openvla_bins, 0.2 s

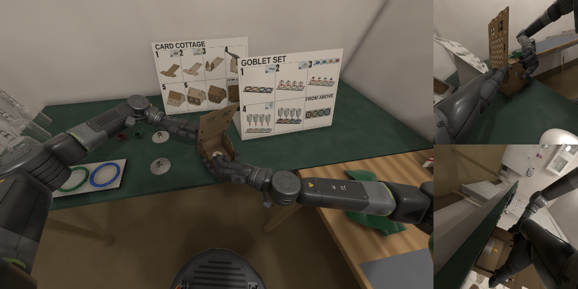R 7 45 519, -36 -56 75, -93 28 -23, 72, tips 15 -20 120, 15 93 127, 5 40 64, -10 41 65, -21 40 59. L -107 9 569, 38 84 39, -92 31 24, 30, tips 56 -103 75, 27 -144 96, 4 -153 102, -18 -144 98, -40 -122 87. Base. Head 3 40. Camera 473, -1 -64 -77

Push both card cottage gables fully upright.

128 128 128 128 128 128 188 128 128 128 128 128 128 128 128 128 128 128 128 128 128 128 126 126 130 128 128 128 79 128 128 128 128 128 128 128 128 128 128 128 128 128 128 128 128 128 128 128 128
